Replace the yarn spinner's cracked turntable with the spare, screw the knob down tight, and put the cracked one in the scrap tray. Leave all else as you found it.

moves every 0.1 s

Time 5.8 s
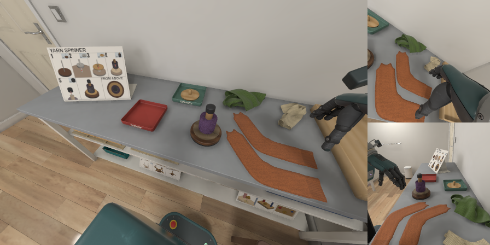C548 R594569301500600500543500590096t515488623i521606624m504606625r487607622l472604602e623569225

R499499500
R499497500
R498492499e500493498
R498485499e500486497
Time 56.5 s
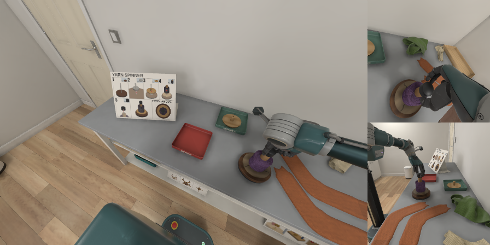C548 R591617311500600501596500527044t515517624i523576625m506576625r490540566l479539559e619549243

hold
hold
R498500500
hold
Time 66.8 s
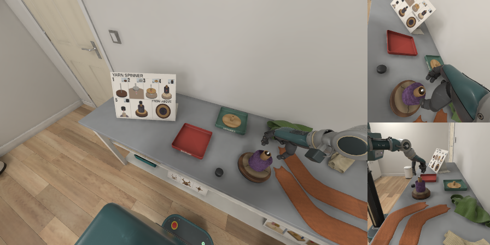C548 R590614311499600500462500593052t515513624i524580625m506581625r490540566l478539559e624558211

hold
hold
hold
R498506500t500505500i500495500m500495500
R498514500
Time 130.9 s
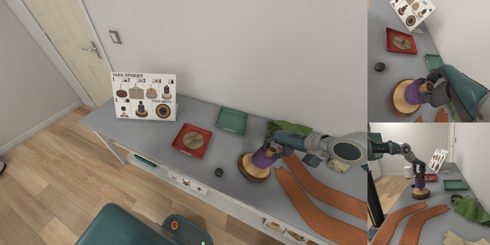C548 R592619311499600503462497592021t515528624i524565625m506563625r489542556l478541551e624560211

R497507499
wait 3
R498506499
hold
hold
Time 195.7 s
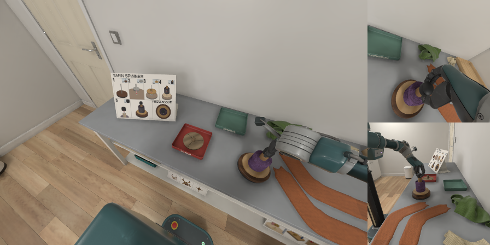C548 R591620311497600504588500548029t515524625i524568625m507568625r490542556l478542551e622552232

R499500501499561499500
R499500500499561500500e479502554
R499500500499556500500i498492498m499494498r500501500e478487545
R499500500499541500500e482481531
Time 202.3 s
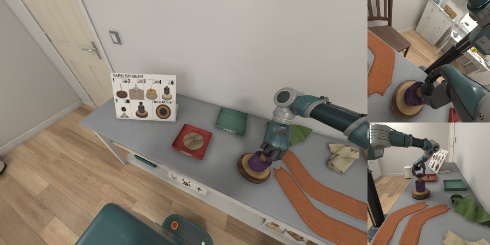C548 R591620311503600498456500410030t515524624i524569625m507570625r490541565l479539558e611554259

R500500499500558500500r500500497l501501497e517504470
R499500500500560500500m500490497r500500497
R499500500500561499500l500500498
R500499500501561500500t502517496i498491498r500500497l500500498e519500450
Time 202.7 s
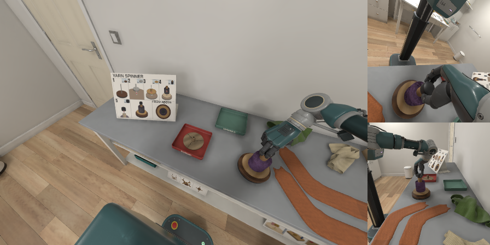C548 R591620311501600495404500472030t515525624i524569626m506571625r490540561l479540555e618556245

R500499500501561500500
R500500500501560500500r500501497l500501498
R500500500501557499500e508494451
R501500499501553499500
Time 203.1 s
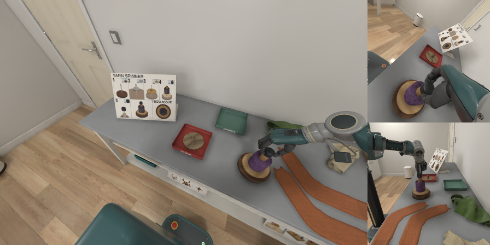C548 R591620311498600495410500544030t516525624i524569626m506571625r490541559l479540553e623554225

R500500499501547500500t500517496i499490497r500501498l500501498
R500500499501541500500
R500500499500537499500
R500500499500536499500r499501499
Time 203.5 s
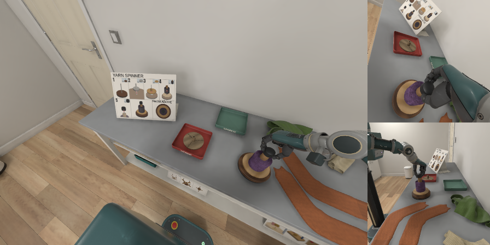C548 R591620311495600498454500589030t516525624i524569625m506571625r490542556l478541551e624550214

R500500499500535499500e501504490
R500500499500537499500e502513494
R500500499500539499500
R500500499500543498500
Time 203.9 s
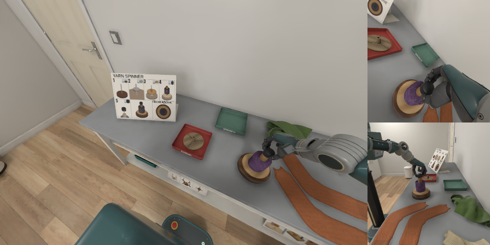C548 R591621311495600500504500600029t515525625i524569625m506570625r490543556l478541551e624554213

R500500499500545498500
R500500499500549499500
R500500499500555500500e494497549
R500500500500559499500
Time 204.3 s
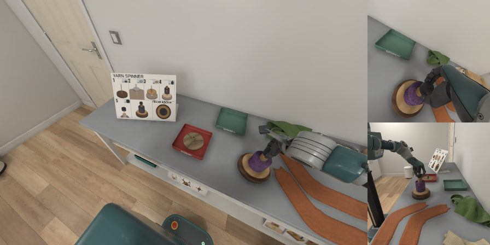C548 R591621311496600503572500570029t516525625i524569625m506570625r490543556l478541551e623554227

R500500499499561499500e485498561
R500500499499561499500
R499500499499561500500e478495553
R499500498499553500500t500519495m500493498e479482541
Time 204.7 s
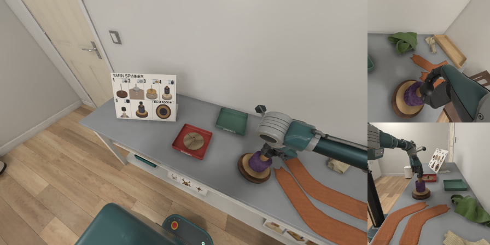C548 R591620311500600505600500502029t515524625i524568625m506568625r490543556l478541551e617553249

R499499498499537499500e483478528
R499499498499521499500e489486516
hold
hold
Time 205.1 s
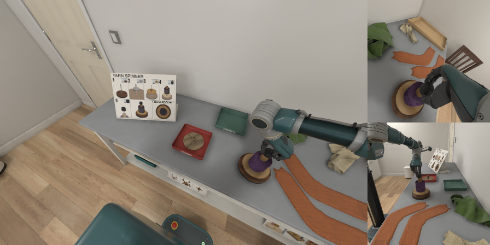C548 R591620311503600504590499457029t514524625i524568625m506569625r490543556l478541551e612547257

hold
Rt501511498i499496499m500496499
Rt500501500i500499500m500499500
Rt500499500i500501500m500501500
R499500499500498501500t500499500i500502500m500502500
R499500499500497501500t500499500i500503500m500503500
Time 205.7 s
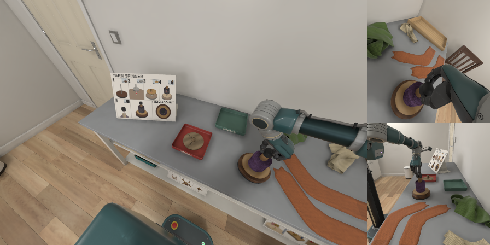C548 R591620311502600504591500458034t515521625i524569625m506570625r490543556l478541551e612547257

R499500500500492500500t499499500i500503500m500504500
R499500500500473500500t500495499i500506500m500506500r500498502l500499502
R499500500500453500500t500495499r500498506l500498505e514491470
R499499498500442500500t500497499r500500505l500499504
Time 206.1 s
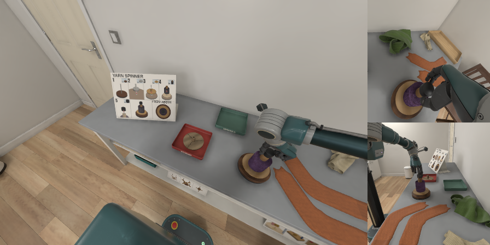C548 R591620311500600504600500502044t515516624i524575625m506576626r490541560l478540554e615545251

R499499499500439500500t501500500r500500503l501498503e519495449
R499499500501439500500t500501500r500500502l501499504
R499499500501440500500r500500502l501499504e516505438
R498500499501443500500t500501500r500500502l500501503
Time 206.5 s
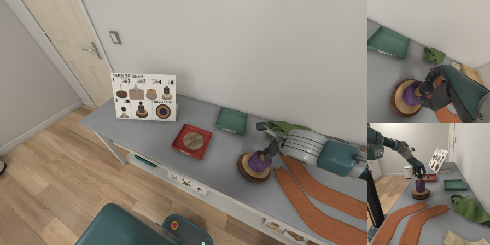C548 R591621311497600502565500576044t515517624i524576625m506576626r490541563l479539558e621545229

R498499500501445500500r500500502l500500501e506504452
R498499500501451501500r500500502l500500501
R499498501501458501500i500501500e500494478
R499499500501464501500r500500501
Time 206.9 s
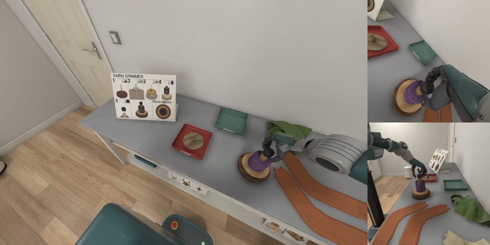C548 R591621311496600500504501600044t515517624i524576625m506576626r490541565l478539560e623545215

R499498501501467500500r500499501e500501494
R499499501500468500500e503514495
R499499501501467500500
R499500500501466501500
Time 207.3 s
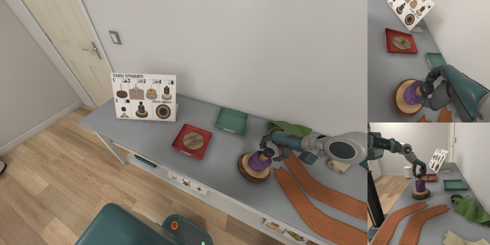C548 R591621311496600498460500592044t515517624i524577625m506576626r490540566l478539560e623548215

R498499500500462500500
R498499500500458500500
R498499500500453500500
R498499500500448500500
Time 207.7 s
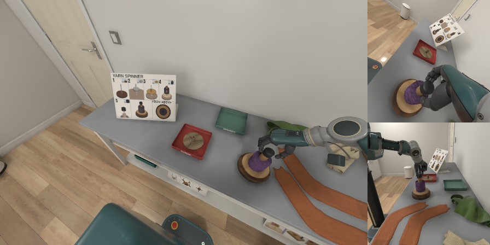C548 R591620311498600496415500552044t515517624i524577625m506576626r490540566l478539560e623553223

R497499500500443500500e492507548
R497500500500440500500
R498500499500439500500e483500556
R498500499500439500500
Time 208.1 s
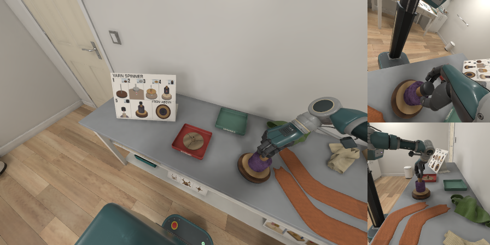C548 R590620311500600497404499471044t515517624i524577625m506576626r490540566l478539560e619555242

R499499499500439499500
R499499499499439498500e479498540
R499499499499442498500e480492534
R500499500499456498500
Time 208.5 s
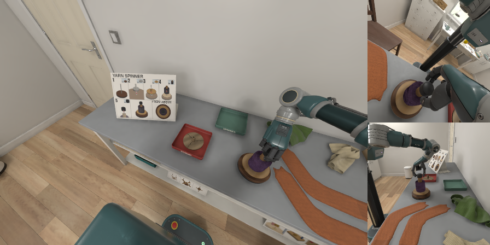C548 R590620311502600498456499410044t515517624i524577625m506576626r490540566l478539560e611554258

R500500499500473498500
R501500499500488499500
R500499499500496499500
R499499500
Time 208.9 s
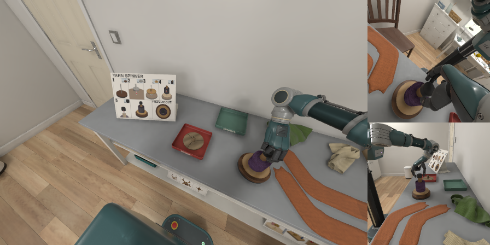C548 R591620311503600498471499404044t515517624i524577625m506576626r490540566l478539560e610553261

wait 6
R498499500
hold
hold
hold
Rt500505500i500496500m500494499
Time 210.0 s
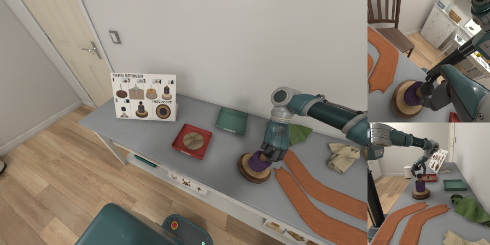C548 R591620311504600498471500404044t515517624i524577625m506576626r490540566l478539560e609553261

R498500499
R497500499500501500500i500496500m500495500
Rt500504500i500496500m500496500
Rt500504500i500496500m500496500
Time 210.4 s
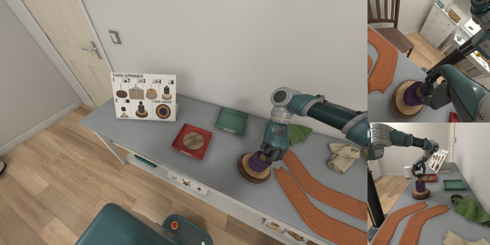C548 R590620311504600498470500404034t515522624i524572625m506571625r490540566l478539560e609553261

R499499500500501500500t500499500i500496500m500499500
R499500500500503500500i500499500
R499501500500507500500t501512497i499496499m500494498r500500499l501501499
R499502500501524500500t502525493i498490497m499488496r500500497l501500497
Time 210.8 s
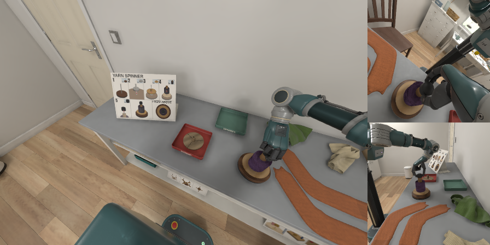C548 R590620311504600498466499406032t515523624i524570625m506570625r490540566l478539560e610553261

R499503500501542500500t503533489i498485496m499484494e511505484
R499503499500551500500i498485496r500500497l501500497
R499504498500553500500i498484496r500500497l501501497e517504469
R498504498500554500500m500485495e518503464
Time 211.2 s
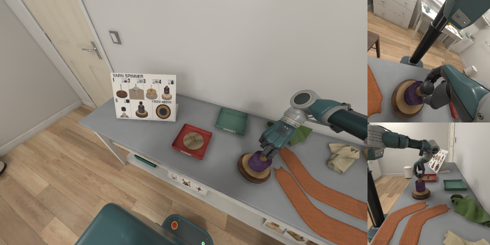C548 R590621311503600497422500438028t514526624i524569625m506568625r490540562l479539556e615555252

R498505499500554500500i498485496r500500497l500500498e518504457
R499505499500554500500t505530489r500501497l500500498e516502455
R499505499500554500500e514501451
R499504498500554500500e511499451
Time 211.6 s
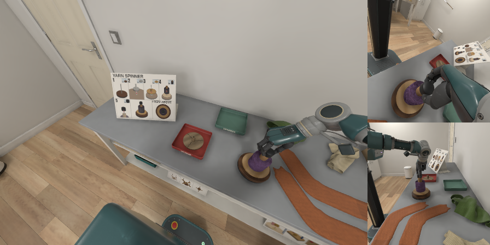C548 R591621312500600496402500519027t514525624i525568625m506568625r490541558l479540553e622554235

R499504498500553500500r500501498l500501498e508497453
R498504499500548500500e504492463
R498504499501543500500
R498504499500539500500t506530489r500501499l500501499
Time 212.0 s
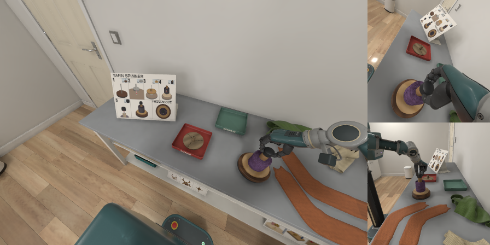C548 R591620312497600497436500577027t514525624i525568625m506567625r490541557l478541551e624551220

R497504498500534500500
R497504499500529500500e500499489
R497504499500527500500e501503490
R497504498500527500500e501506493
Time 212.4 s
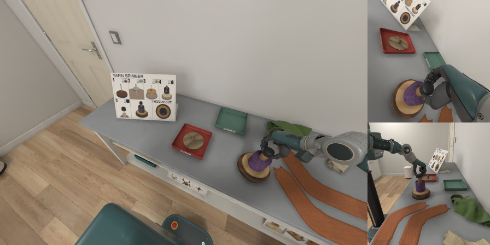C548 R591621312495600499475499597027t514525624i525568625m506567625r490542556l478542551e623550214

R497504498499531499500e501508498
R497504499499535499500
R497504499500537500500
R497504500500537500500
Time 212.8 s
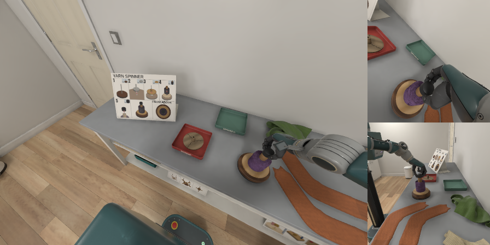C548 R591621312495600501522500598027t512525624i525568625m506567625r490542556l478542551e624553215

R498503500500537499500
R498503500499532499500t510531489r499501500e498498526
R499503500500519499500
Rt514531489m499485494
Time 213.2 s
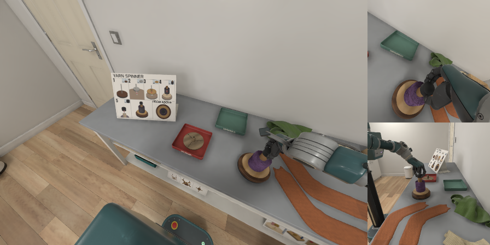C548 R591621312496600503559499581026t508525623i525566625m506568625r490543556l478542551e624552223

hold
R499503500499501500500t515532489i497487496
hold
Rt515532488
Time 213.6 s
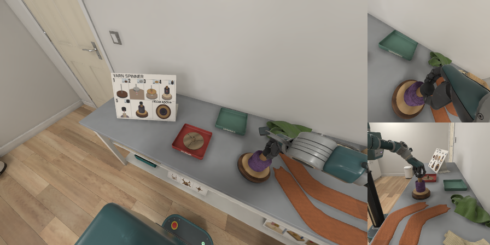C548 R591621312496600503560500580026t510525623i525566625m506567625r490543556l478542551e623552224

hold
Rt516532488i497487496
R499503499500505499500
R499503499499517499500
R499503500499523499500t517532488
R498503500500516499500
